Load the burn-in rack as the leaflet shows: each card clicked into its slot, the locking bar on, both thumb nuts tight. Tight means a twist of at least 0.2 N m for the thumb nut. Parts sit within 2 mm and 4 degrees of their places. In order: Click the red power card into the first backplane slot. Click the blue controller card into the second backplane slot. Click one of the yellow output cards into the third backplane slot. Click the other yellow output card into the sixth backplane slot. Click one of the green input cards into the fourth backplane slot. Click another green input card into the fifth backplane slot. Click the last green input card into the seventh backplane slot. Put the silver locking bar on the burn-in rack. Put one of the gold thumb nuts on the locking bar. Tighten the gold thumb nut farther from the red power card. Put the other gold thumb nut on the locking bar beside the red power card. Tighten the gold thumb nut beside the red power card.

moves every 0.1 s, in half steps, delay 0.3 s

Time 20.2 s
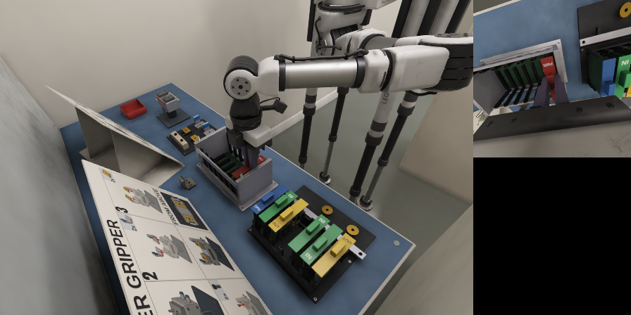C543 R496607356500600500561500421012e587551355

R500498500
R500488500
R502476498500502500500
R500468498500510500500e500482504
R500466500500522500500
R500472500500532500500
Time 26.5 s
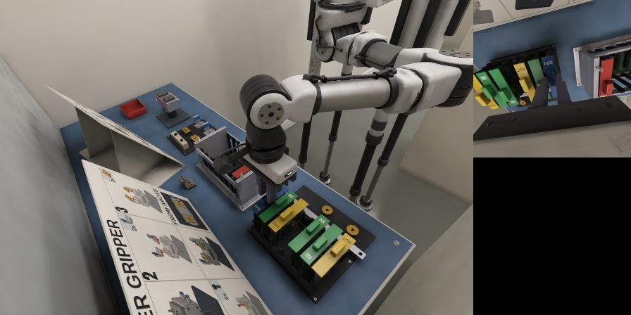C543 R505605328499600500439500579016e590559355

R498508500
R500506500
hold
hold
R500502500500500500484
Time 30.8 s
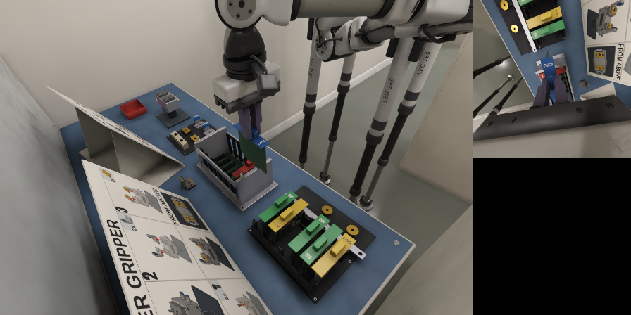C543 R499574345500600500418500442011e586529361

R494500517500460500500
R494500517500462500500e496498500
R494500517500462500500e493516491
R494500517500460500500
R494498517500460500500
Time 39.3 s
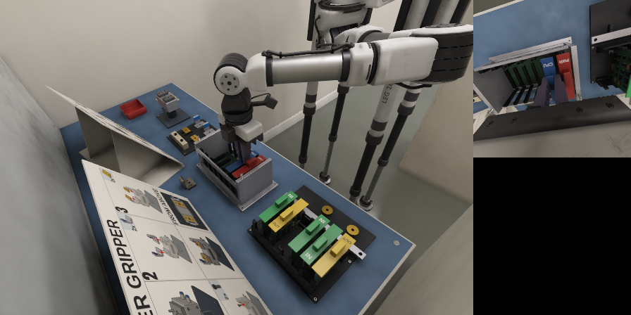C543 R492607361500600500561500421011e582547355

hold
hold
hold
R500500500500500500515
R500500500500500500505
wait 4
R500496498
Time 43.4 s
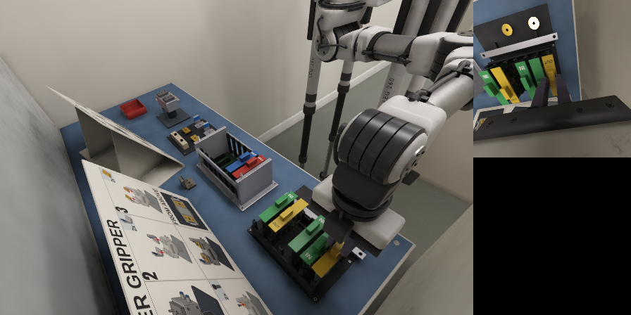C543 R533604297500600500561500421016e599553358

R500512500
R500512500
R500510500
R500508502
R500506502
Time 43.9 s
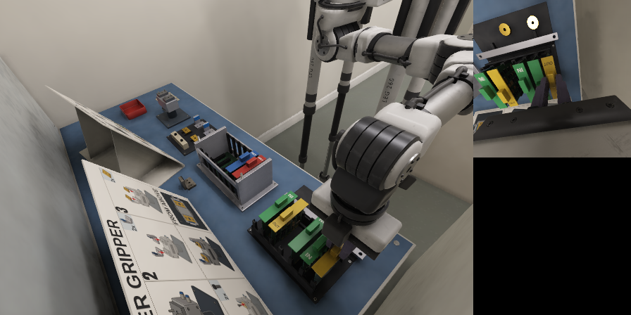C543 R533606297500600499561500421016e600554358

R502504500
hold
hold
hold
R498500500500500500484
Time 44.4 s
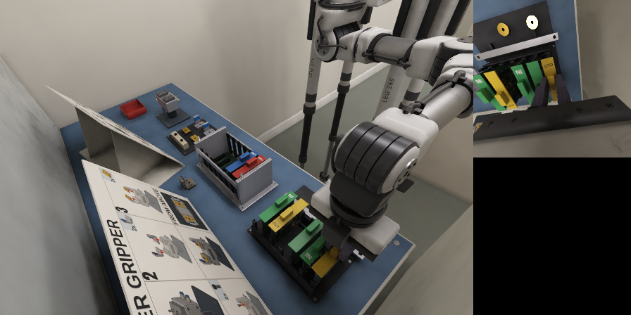C543 R533608297500600499561500421016e600555358

hold
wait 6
R502488500
R502470500
R500442500e494468503
R500418500
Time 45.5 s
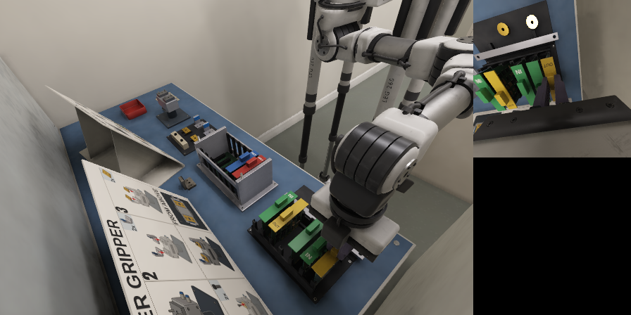C543 R533608297500600499561500421011e600555358

R500406502
R500406504e485452506
R499410506
R495414512
R478440536e493468509
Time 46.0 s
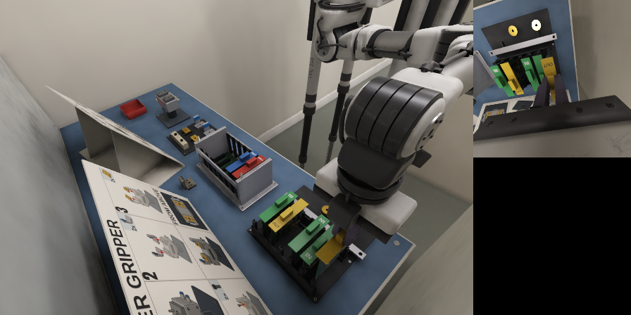C543 R533592298500600499561500421011e599548359

R461470560
R452490575
R449496579e504488504
R447498581
R447498581
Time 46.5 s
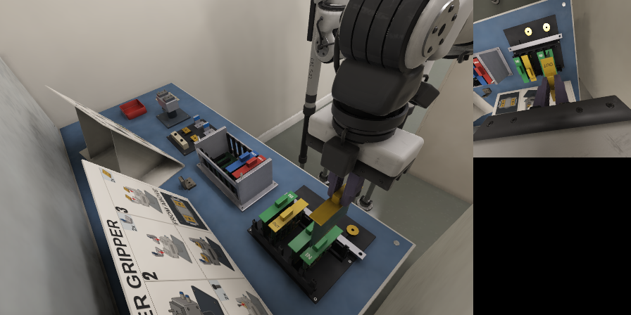C543 R529575305500600499561499421011e596538361

R449498581e490488501
R449498579
R449498581e480484500
R447500581
R447502581
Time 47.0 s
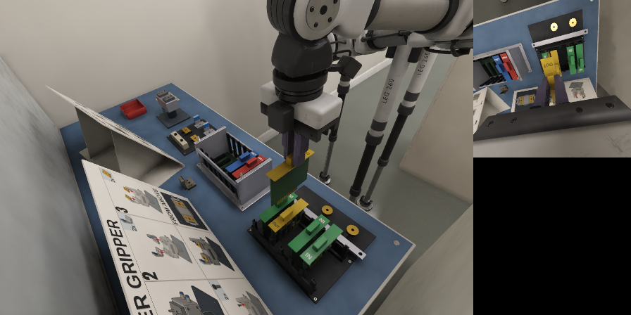C543 R515574326500600499561499421011e596536362

R447502581502500500500e466486498
R447502581
R449502579
R451504579e460486500
R454512574e459504492
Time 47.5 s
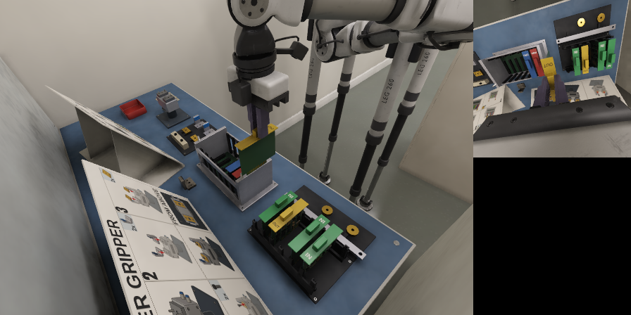C543 R501574347500600499561499421011e589532361

R466540553498500504500e472538479
R479568528497500508500
R491564511497500508500
R498540504
R500516500498500502500
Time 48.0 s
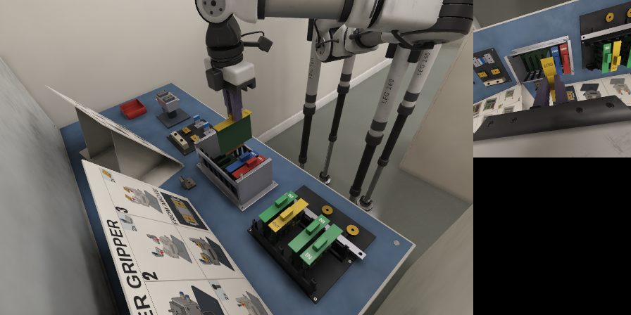C543 R489578365499600499561499421011e579533359

hold
R500500500
R500500500
hold
R502504502
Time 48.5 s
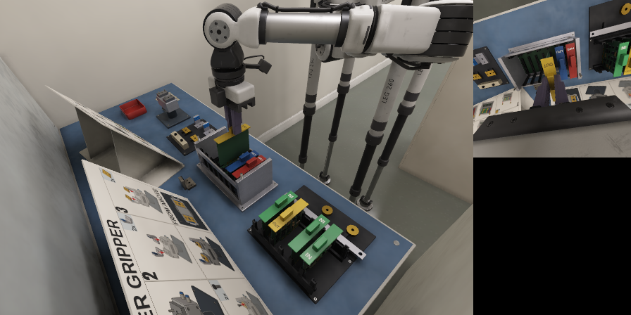C543 R488588367496600497562500421011e580539357

R504508504502500498500
R502510502
R500512500
R502512502
R502508502
R502504502
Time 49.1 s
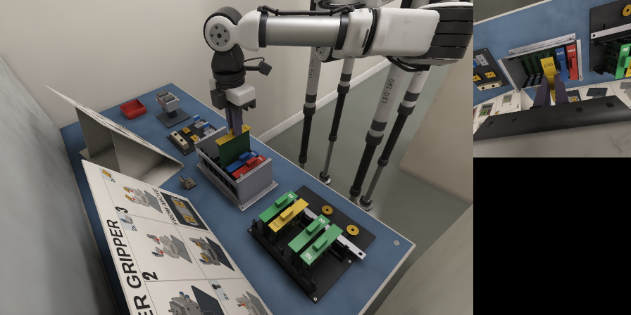C543 R488589367497600498562500421011e580540357

R504502502
R504502502
hold
R502504502502500496500
R500506500505500494500
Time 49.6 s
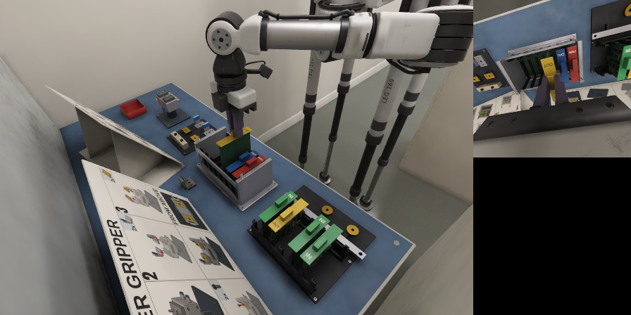C543 R489591368496600497561500421011e580541356

R498508500505500492500
R498508500505500492500e486496501
R498510500
R498512500502500496500
R498512500
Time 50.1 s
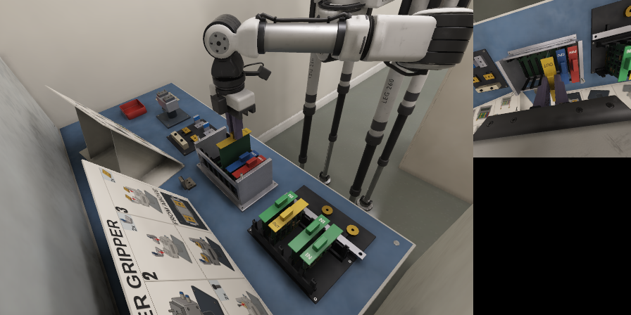C543 R488592367498600499562500421011e579541356

R500512500502500498500
R500510500
R500510502
R500512502
R500512500
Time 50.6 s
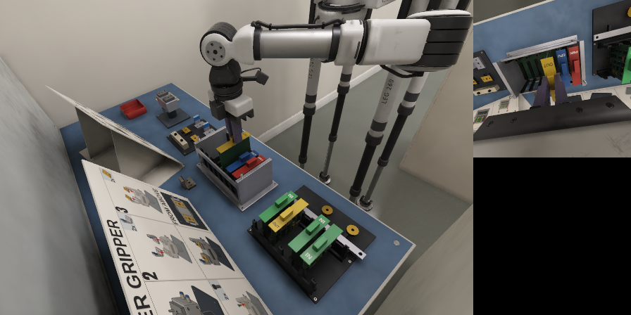C543 R488595367501600500562500421011e577542356

R500512500
R500512500
R500512502
R500512502
R500512500
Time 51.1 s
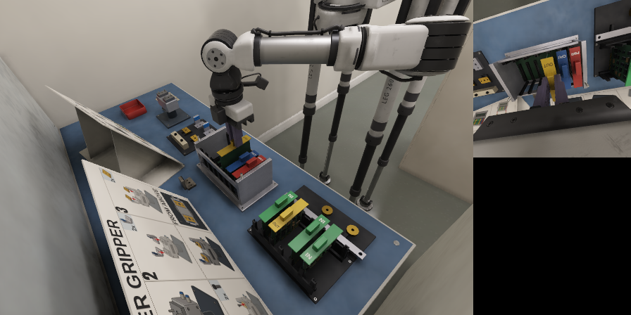C543 R488598367501600500562500421011e577543355

R500512500
R500512500
R500512502
R500510502
R500510500
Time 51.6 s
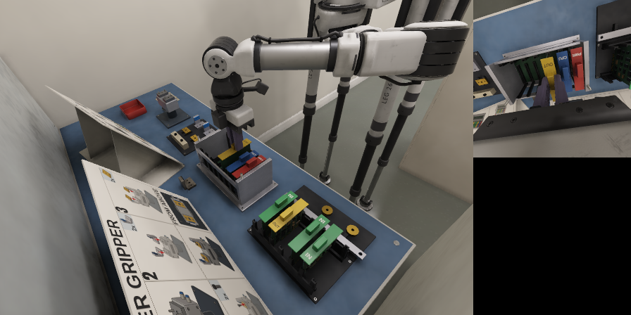C543 R488601367501600500562500421011e577545355

R500512500e500500500
R500512500
R500508502
hold
R500502500
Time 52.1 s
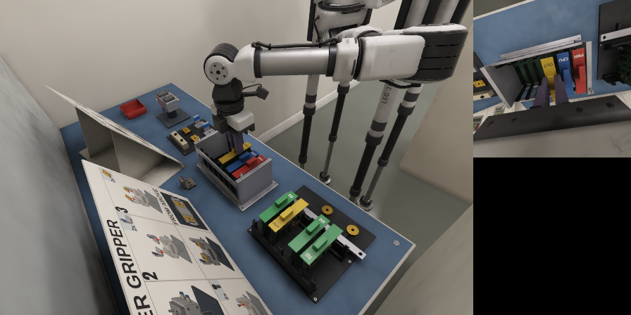C543 R488604367501600500562500421011e577546355

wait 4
R500504502
R500508500
R500510500
R500512500
R500516502
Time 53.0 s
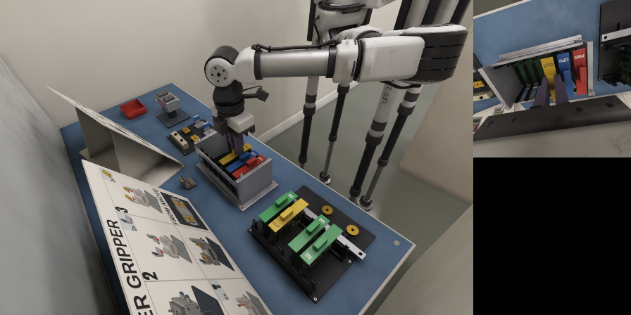C543 R488605367501600500562500421011e577546355

R502518502
R502520502
R500522500
R500524502
R500520502
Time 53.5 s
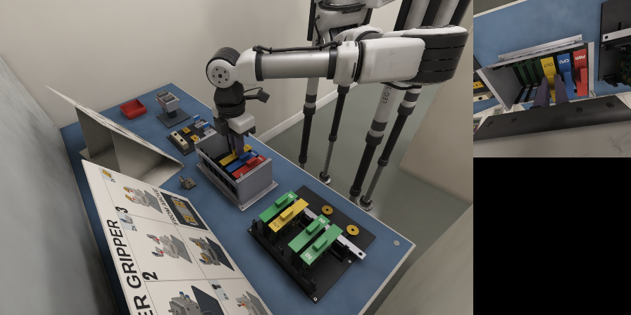C543 R488606367500600500562500421011e577547354

R500522502
R500524502
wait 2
R500520502
R500514502
R500508502
R500504502
R500502502
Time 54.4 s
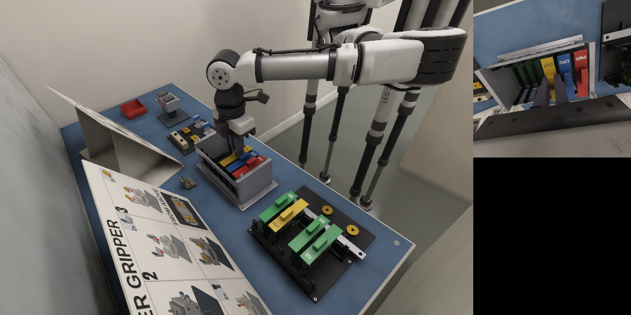C543 R488607367500600500562500421011e577548354

hold
hold
R500502502502500498514
R500502502502500498505
hold
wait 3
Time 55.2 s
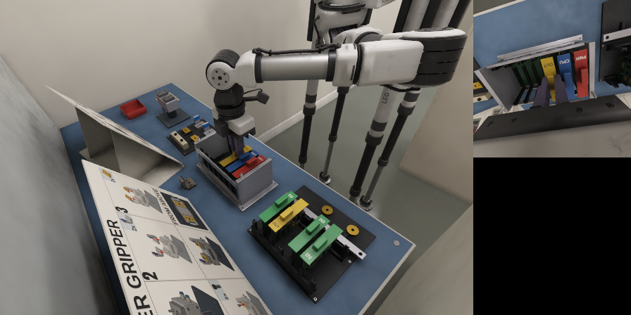C543 R488607367500600500562500421011e577548354

hold
hold
R500492500
R500480498
R500468498500506500500e504482504
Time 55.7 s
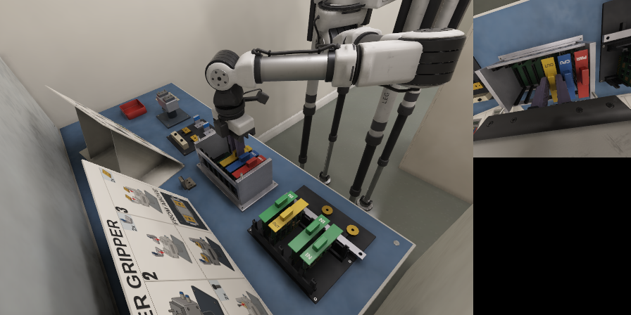C543 R488607367501600501562500421016e577548354

R502462498500518500500
R503462494500528500500
R505470488500536500500
R508482485500538500500
R510490481500538502500e514504499
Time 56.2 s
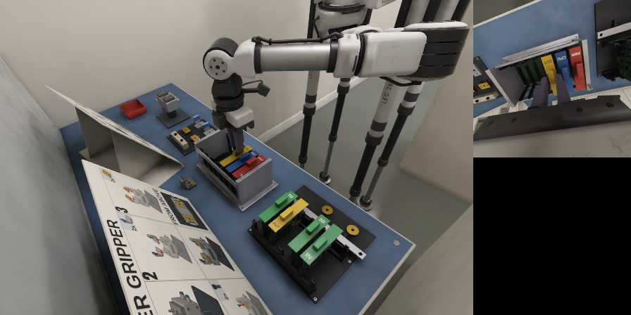C543 R488600367501600501555500416016e577545355

R512494477500540502500
R512498477500540500500
R510500477500540500500
R508500477500538500500
R510500477500538500500e510506501
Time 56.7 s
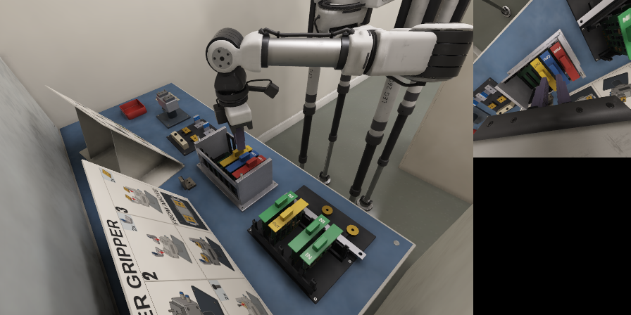C543 R491596362500600500522500403016e580546355

R512502477500538500500
R513500475500540500500
R511500475500540500500
R511500475500538500500
R513500475498538500500e510506501
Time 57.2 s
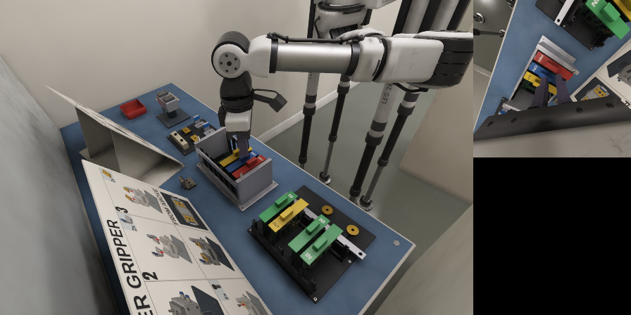C543 R494596356500600501487501401016e583549355

R513500475498540500500
R513500475500540500500
R513500475500538500500
R512500477500538500500e510504501
R510500477500540500500
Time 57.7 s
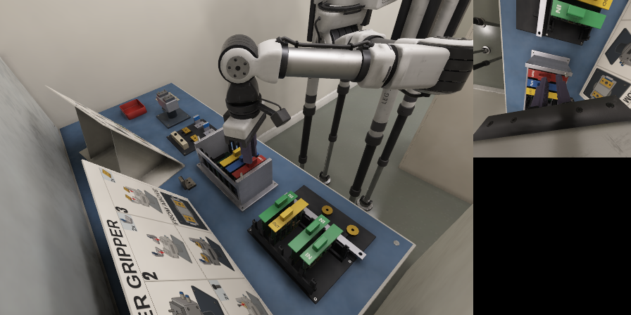C543 R497596350500600500453500412016e585552355

R511500475500540500500
R511500475500538500500
R510500477500538500500e510498501
R510500477500540500500e514474505
R512500477500540500500
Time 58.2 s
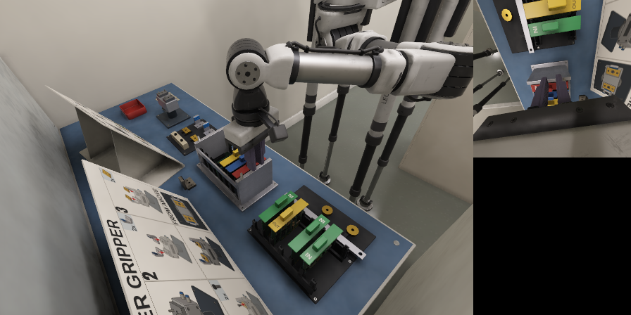C543 R500596344500600500427500431016e587555355

R512502477500538500500e512494505
R512500477500538502500
R512498477500538502500
R512498477500540500500
R510500477500540500500e504502500
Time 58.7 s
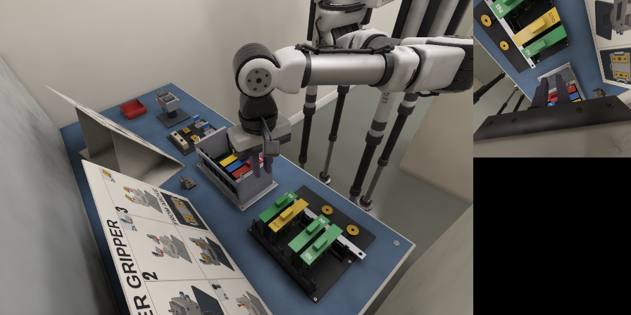C543 R503597337500600500407500464016e590553355

R510500477500540500500
R513500475500538500500
R513502475500538500500
R511502475500540500500
R510502477500540500500e504502500
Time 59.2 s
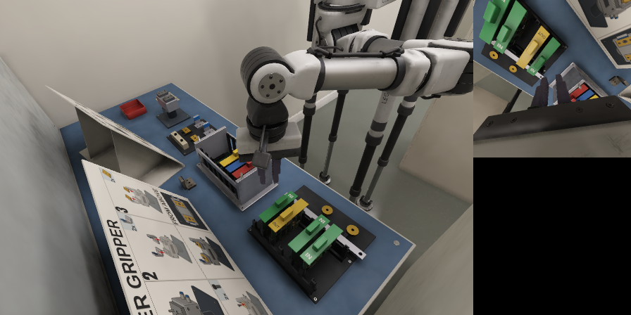C543 R506596331500600501400500500016e592554356

R512500477500538500500
R514500477500538500500
R512500477500540500500
R512502477498540500500
R512504477498538500500e504502500
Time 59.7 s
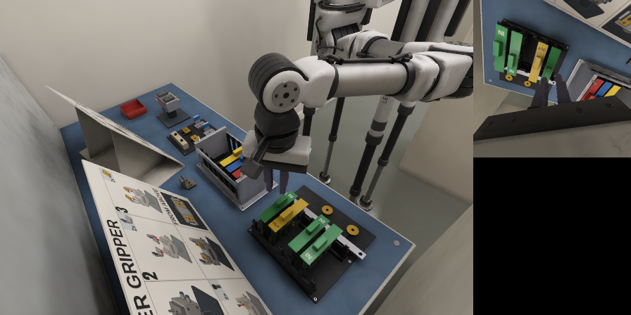C543 R510596325500600501406500534016e592556356

R512508477500538500500
R510512481500540500500
R505520486500540500500
R503522490500532500500
R503522494500518500500e502508500
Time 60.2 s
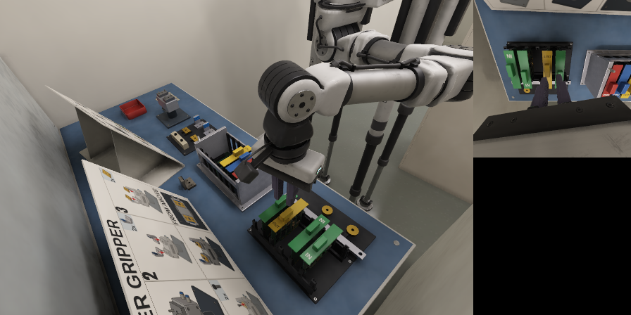C543 R513598319500600501424500565016e593557356

R502516498
R500508500500502500500
hold
hold
hold
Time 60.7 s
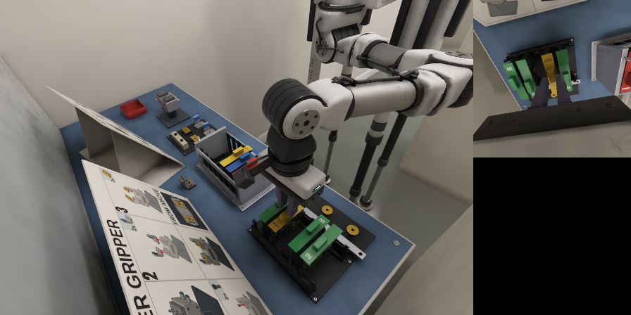C543 R514602317500600500438500579016e594560355

R500502498
R500506496
R500508496
R500508498
R500508498
R500510500
R500510500
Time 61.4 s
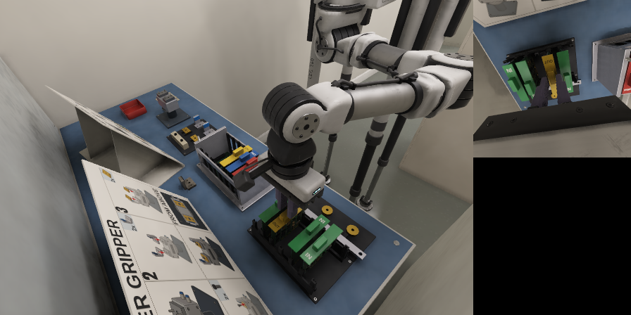C543 R514604317500600501439500579016e593561355

R498512500
R498512500
R500510500
R500508500
R500508500
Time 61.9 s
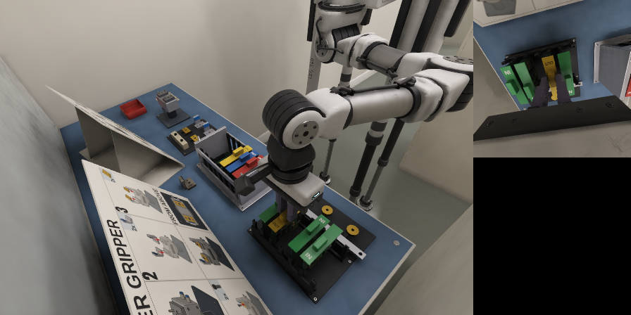C543 R514606317500600501438500579016e593563355

hold
hold
hold
R500500498500500502484
hold
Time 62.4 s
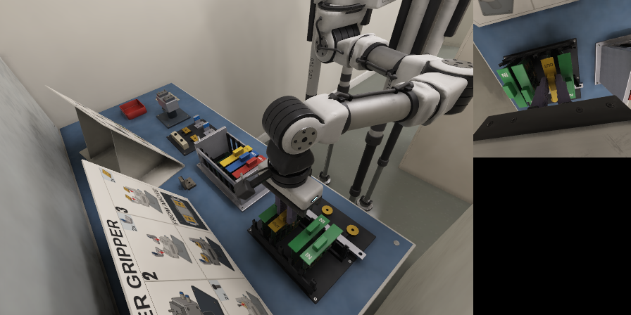C543 R513608317500600501439500579016e594564355

hold
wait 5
R500488500
R500470500e496478500
R500440500
R500418502
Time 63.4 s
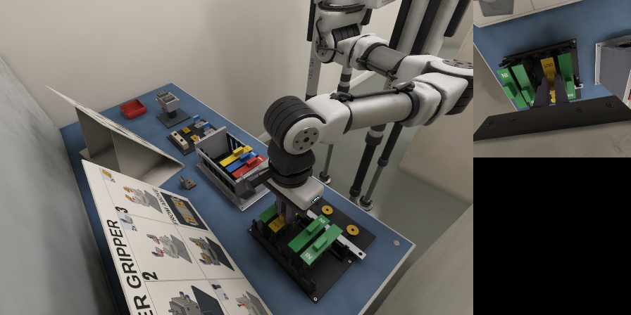C543 R513608317499600501439499579011e594564355

R500406502498500498500e489432507
R500406500500498498500e489416511
R498412498500494500500
R496422500500488500500
R495446508500478500500e489466507
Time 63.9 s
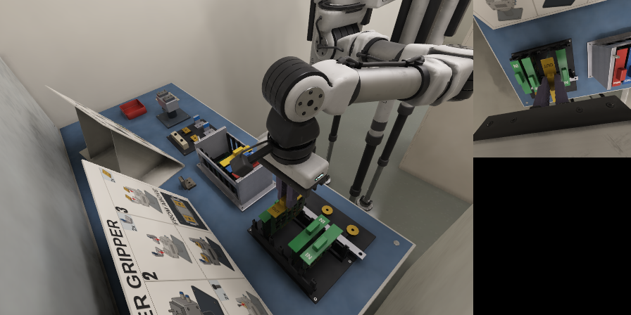C543 R513592317500600500438500579011e592554356

R492464515500468500500
R492480523500462500500
R487490531500460500500
R485498533500460500500e502486504
R483500532500460500500
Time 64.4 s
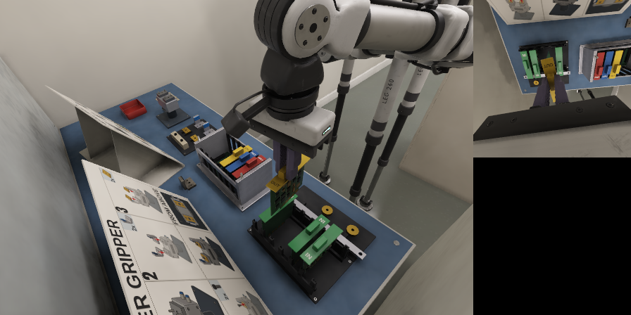C543 R512575318500600500427500568011e589542358

R483500532500462500500
R481502532500462500500
R481500532500460500500e495484506
R483498532500460500500
R483498532500462500500
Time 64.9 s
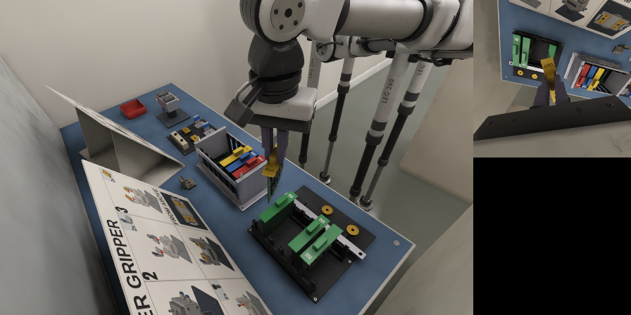C543 R508574326500600500407500538011e589539359

R483500532500462500500
R483502530500460500500
R483500530500460500500
R483498532500462500500
R485498533500462500500
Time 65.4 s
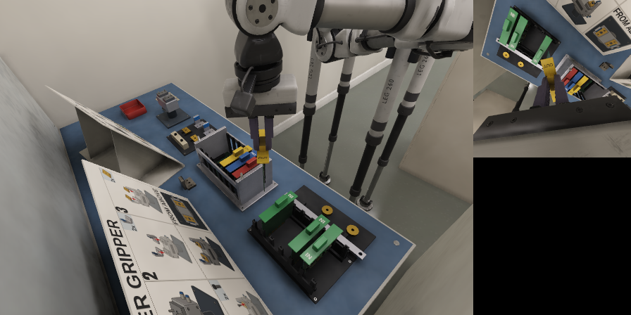C543 R503574335500600499400500503011e588536360

R485498533500460500500
R483500532500460500500
R481500532500460500500
R481500532500460500500
R481500532500462500500
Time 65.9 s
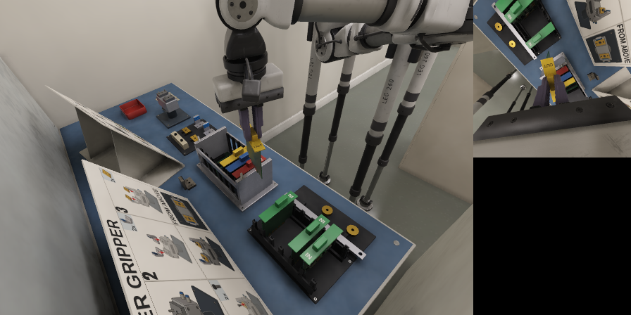C543 R499574343500600499405500468011e586533360

R481500532500462500500e486496499
R483502532500460502500e485514490
R483502530500460502500
R485502533502462500500
R485500533502462500500
